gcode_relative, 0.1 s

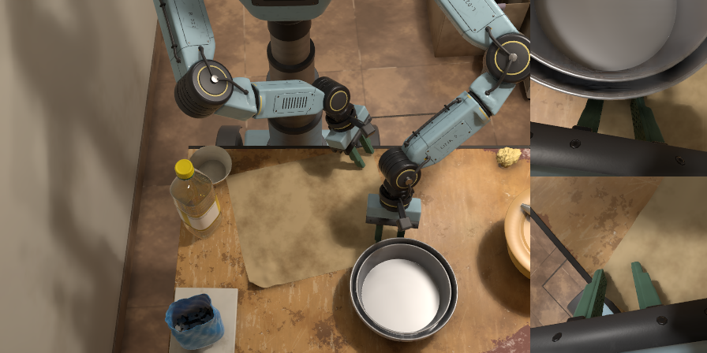R 284 178 17, 24 41 -88, 86 -51 0, 33. L 508 224 17, 44 -5 -90, -11 -99 1, 33. Camera 1078 71 1468, -45 -8 -89, -4 100 -7

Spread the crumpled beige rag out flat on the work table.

T1 G91 G1 X-0.7 Y-0.3 Z0.9 A0.2 B0.0 C0.1 S23.0
T2 G91 G1 X-0.5 Y-0.7 Z-0.1 A0.2 B-0.3 C0.1 S22.8
